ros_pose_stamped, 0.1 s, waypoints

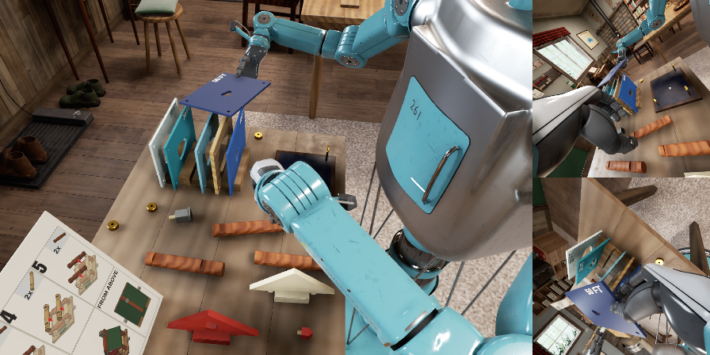R 416 -438 200, 43 87 25, 11 22 -97, 0, tips 17 38 123, 20 53 124, 5 53 124. L 431 44 232, 2 -17 -98, -12 98 -17, 43, tips 15 -18 124, 21 -76 125, 4 -76 125. Base. Camera 525 466 748, -14 -68 -72, -98 20 1
right_pose: {position: {x: 0.4158, y: -0.4379, z: 0.1999}, orientation: {x: -0.597, y: 0.140, z: -0.182, w: 0.769}}
right_gripper: {position: 0.0000}
right_thumb: {thumb_x: 0.0166, thumb_y: 0.0380, thumb_z: 0.1234}
right_index: {index_x: 0.0204, index_y: 0.0526, index_z: 0.1242}
right_middle: {middle_x: 0.0052, middle_y: 0.0526, middle_z: 0.1237}
left_pose: {position: {x: 0.4314, y: 0.0443, z: 0.2325}, orientation: {x: -0.062, y: 0.994, z: -0.088, w: 0.003}}
left_gripper: {position: 0.0429}
left_thumb: {thumb_x: 0.0153, thumb_y: -0.0178, thumb_z: 0.1244}
left_index: {index_x: 0.0212, index_y: -0.0757, index_z: 0.1253}
left_middle: {middle_x: 0.0042, middle_y: -0.0756, middle_z: 0.1251}
base: {forward: 0.0000, left: 0.0000, turn_left: 0.000}

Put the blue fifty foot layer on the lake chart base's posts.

right_pose: {position: {x: 0.4156, y: -0.4383, z: 0.1994}, orientation: {x: -0.599, y: 0.140, z: -0.182, w: 0.767}}
right_gripper: {position: 0.0003}
right_thumb: {thumb_x: 0.0214, thumb_y: 0.0714, thumb_z: 0.1053}
right_index: {index_x: 0.0194, index_y: 0.0293, index_z: 0.1109}
right_middle: {middle_x: 0.0051, middle_y: 0.0425, middle_z: 0.1183}
left_pose: {position: {x: 0.4308, y: 0.0449, z: 0.2320}, orientation: {x: -0.065, y: 0.994, z: -0.088, w: 0.004}}
left_gripper: {position: 0.0425}
left_thumb: {thumb_x: 0.0146, thumb_y: -0.0179, thumb_z: 0.1242}
left_index: {index_x: 0.0215, index_y: -0.0755, index_z: 0.1254}
left_middle: {middle_x: 0.0042, middle_y: -0.0752, middle_z: 0.1247}
base: {forward: -0.0006, left: -0.0004, turn_left: 0.000}
